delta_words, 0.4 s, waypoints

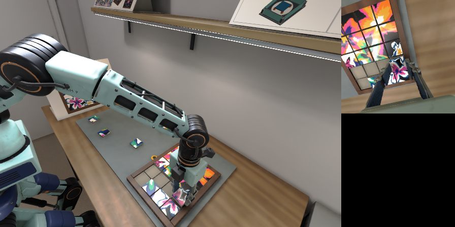R 71 537 307, 0 100 1, 69 1 -72, 48. Base. Camera 598, 3 56 83, 100 -6 0

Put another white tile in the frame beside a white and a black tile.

R left 1 down 13 tipnear 1 ccw 1 close 9 B500500500
